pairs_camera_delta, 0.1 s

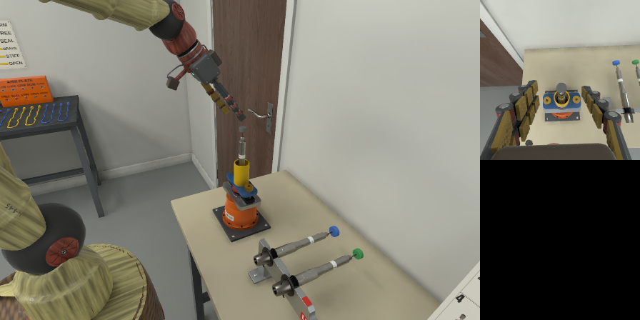R -19 -139 765, 51 58 63, 44 46 -77, 70. Camera 1506, 2 -86 -51

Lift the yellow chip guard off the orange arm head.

position x=+0 y=+19 z=+11
